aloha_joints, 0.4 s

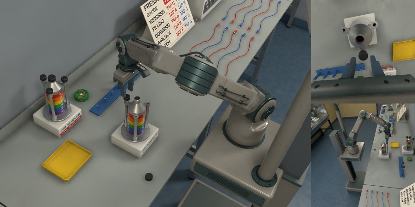R joints -68 50 -76 108 54 68 157, 516 136 269, 0 0 -100, 7 100 0, 35. Torso joints 614. Base. Camera -51 996 1249, 32 -63 -71, -85 -52 8
[-1.187, 0.875, -1.330, 1.882, 0.934, 1.189, 2.734, 0.32, 0.614, 0.000, 0.000, 0.000]

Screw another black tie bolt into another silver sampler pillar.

[-1.133, 0.818, -1.316, 1.820, 0.853, 1.216, 2.570, 0.35, 0.614, 0.000, 0.000, 0.000]
